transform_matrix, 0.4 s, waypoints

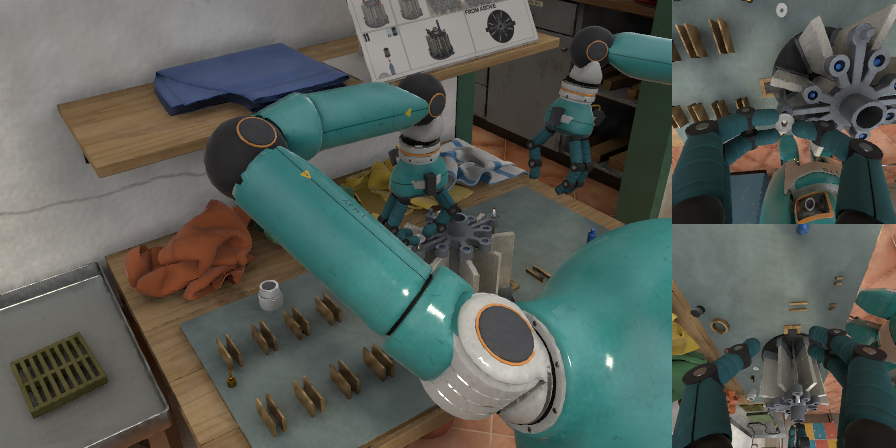R 428 -252 193, 0 26 -97, -100 0 0, 53, tips 0 -36 145, 12 35 146, -12 35 146. L 406 64 196, 0 0 -100, -18 -98 0, 12, tips 0 17 130, 12 -13 131, -12 -12 131. Base. Camera -257 574 753, 74 -41 -53, -51 -86 -6
right matrix: -0.001 -1.000 -0.001 0.428 -0.966 0.001 0.259 -0.252 -0.259 0.001 -0.966 0.193; gripper: 0.053; thumb: 0.000 -0.036 0.145; index: 0.012 0.035 0.146; middle: -0.012 0.035 0.146
left matrix: 0.984 -0.178 0.001 0.406 -0.178 -0.984 0.002 0.064 0.000 -0.002 -1.000 0.196; gripper: 0.012; thumb: 0.000 0.017 0.130; index: 0.012 -0.013 0.131; middle: -0.012 -0.012 0.131
base: 0.000 0.000 0.000

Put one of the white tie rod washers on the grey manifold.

right gripper: 0.054; index: 0.012 0.036 0.146
left matrix: 0.984 -0.178 0.001 0.407 -0.178 -0.984 0.002 0.064 0.000 -0.002 -1.000 0.188; gripper: 0.000; thumb: 0.000 0.013 0.128; index: 0.012 -0.010 0.129; middle: -0.012 -0.009 0.130
